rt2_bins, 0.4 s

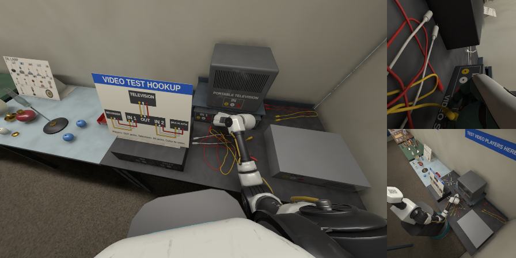R 551 -249 44, 53 -24 -81, 41 91 0, 8, tips 15 30 124, 15 64 126, 6 43 74, -10 40 66, -22 39 60. Base. Head -9 52. Camera 78 -15 661, 59 -9 -80, -15 -99 0

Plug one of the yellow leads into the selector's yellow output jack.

0 128 128 128 128 128 128 255 128 132 127 128 123 127 128 128 128 128 128 128 128 128 128 128 128 128 128 128
